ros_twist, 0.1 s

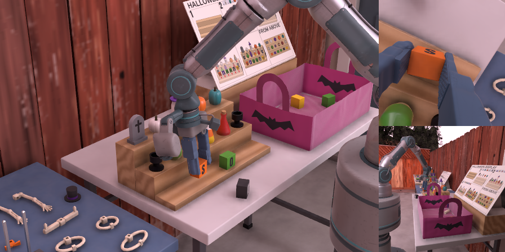R 448 331 88, -15 -2 -99, -7 100 -1, 38. Base. Camera -345 1408 861, 54 -72 -43, -80 -60 -1

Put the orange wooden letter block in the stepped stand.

twist: {linear: {x: 0.056, y: 0.122, z: -0.051}, angular: {x: -0.01, y: 0.09, z: -0.35}}
gripper: {position: 0.028}
cmd_vel: {linear: {x: 0.000, y: 0.000}, angular: {z: 0.00}}
